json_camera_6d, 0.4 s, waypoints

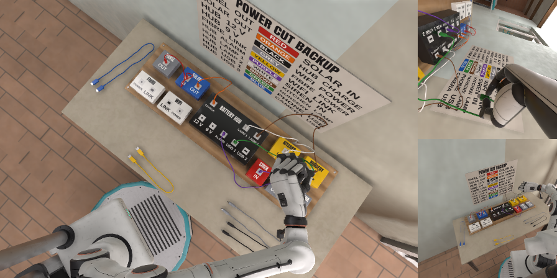R 301 65 936, 62 -66 44, -71 -70 -4, 2, tips 25 49 155, 26 80 157, 9 65 88, -14 61 79, -31 59 72. Base. Camera 1277, 0 -15 -99
{"arm": {"position": [0.301, 0.065, 0.936], "rotation": [-0.333, 0.284, 0.899, -0.713, -0.700, -0.043], "gripper": 0.002, "thumb": [0.025, 0.049, 0.155], "index": [0.026, 0.080, 0.157], "middle": [0.009, 0.065, 0.088], "ring": [-0.014, 0.061, 0.079], "little": [-0.031, 0.059, 0.072]}, "base": [0.000, 0.000, 0.000]}

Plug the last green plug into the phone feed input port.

{"arm": {"position": [0.306, 0.119, 1.010], "rotation": [-0.299, 0.385, 0.873, -0.771, -0.637, 0.017], "gripper": 0.000, "thumb": [0.026, 0.060, 0.150], "index": [0.028, 0.071, 0.152], "middle": [0.009, 0.065, 0.088], "ring": [-0.015, 0.060, 0.079], "little": [-0.030, 0.059, 0.073]}, "base": [0.000, 0.000, 0.000]}
